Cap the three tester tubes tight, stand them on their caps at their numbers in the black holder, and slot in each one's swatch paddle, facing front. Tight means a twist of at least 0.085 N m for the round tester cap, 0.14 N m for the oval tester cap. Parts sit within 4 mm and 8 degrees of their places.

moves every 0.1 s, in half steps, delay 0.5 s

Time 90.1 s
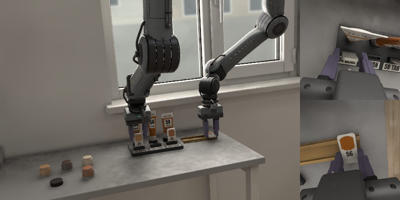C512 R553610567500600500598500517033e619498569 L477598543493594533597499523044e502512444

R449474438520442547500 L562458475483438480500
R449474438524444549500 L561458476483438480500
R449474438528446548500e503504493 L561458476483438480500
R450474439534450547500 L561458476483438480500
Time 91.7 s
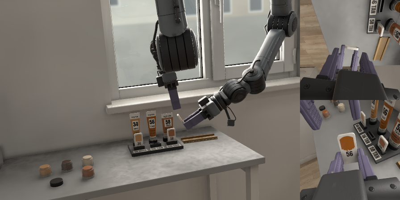C512 R522584526414551499501503600033e626500563 L516567525517599500500500600047e514510439

L503520501
L506538498499502503500
L509540499
L504534500500500500460
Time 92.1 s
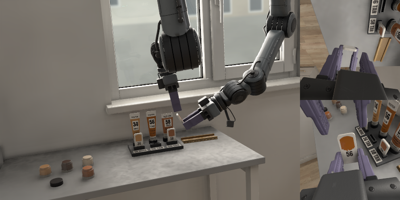C512 R522583525413549499500501600033e625500563 L516568525517599500499500600047e515510439

L503524501500500500460
L503516501500500500460
hold
L502502499500500500460
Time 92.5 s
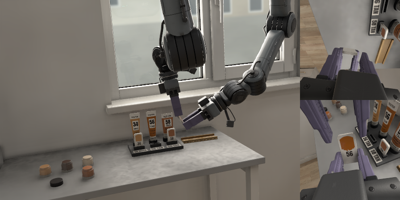C512 R522583525413549499500501600033e625500563 L517573525516599500500500600047e518510439

L500498500500500500490
L500500500500500500490
L500500500500500500490
hold
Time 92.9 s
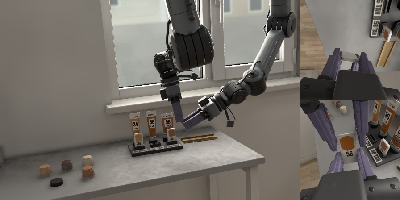C512 R522583525413549499500501600033e625500563 L518578525516599499500501600036e522510441

hold
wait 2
R500500500500500500515
R500500500500500500511
hold
